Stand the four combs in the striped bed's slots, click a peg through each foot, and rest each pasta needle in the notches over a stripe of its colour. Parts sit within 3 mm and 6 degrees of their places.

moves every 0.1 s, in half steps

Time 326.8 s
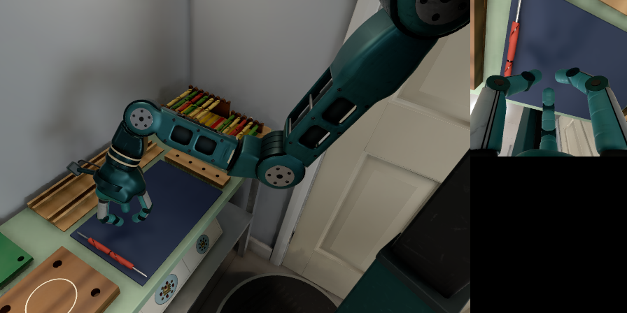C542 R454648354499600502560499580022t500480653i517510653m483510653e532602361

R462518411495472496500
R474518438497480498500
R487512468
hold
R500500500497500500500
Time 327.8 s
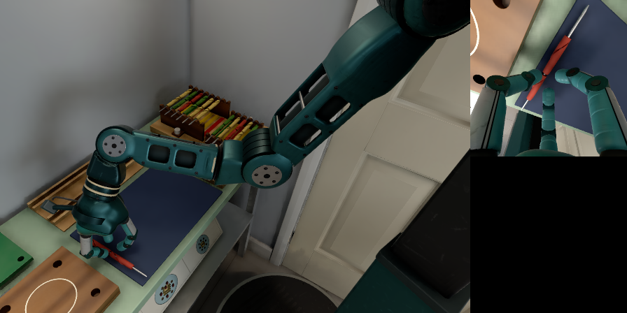C542 R449655342500600500548500587022t500480653i517510653m483510653e523598357

R501536498
R500522500
hold
hold
Rt500503500i497499500m503498500
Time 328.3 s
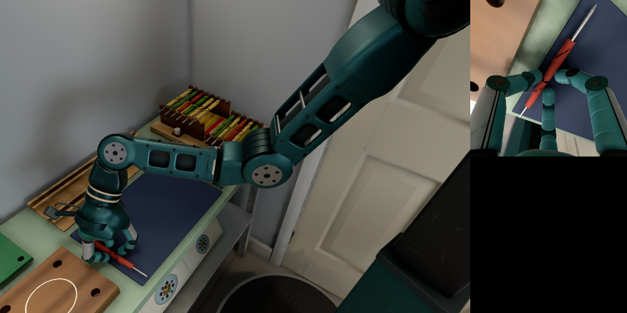C542 R449659342500600500548500588022t500481653i516509653m483510653e523598357

Rt500506500i495497500m505497500
hold
Rt500500499i495497500m505497500
Ri494497499m506497499
Rt500500499i494496499m506496499
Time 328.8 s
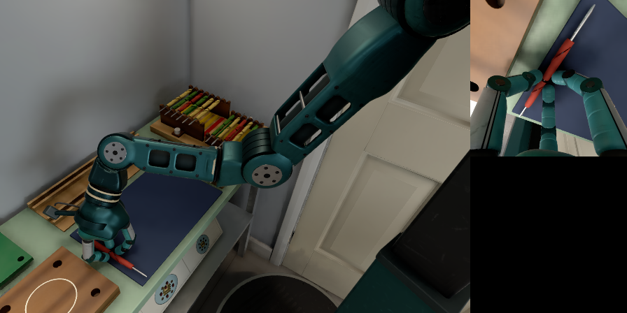C542 R449659342500600500548500588014t500481653i511507653m489507653e523598357

Ri494497499m506497499
Ri495497500m505497500
Rt500502499i494497499m501499499
Rt500503499i498499499m502499499
Rt500513494i487493491m513492491
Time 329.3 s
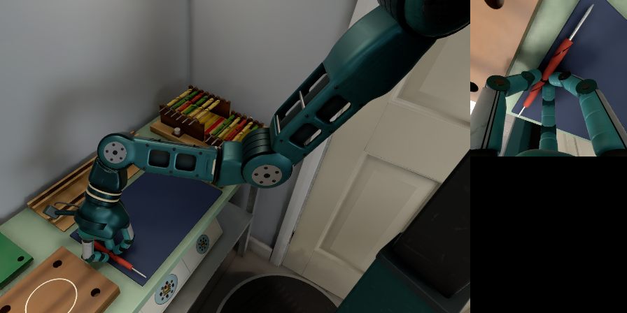C542 R449659342499600500548500588010t500480653i508505653m491505653e523598357

Rt500522489i476486482m524486482
Rt500528484i470483474m530483475
Rt500528484i472484476m528484477
Ri473484477m527484477
hold
hold
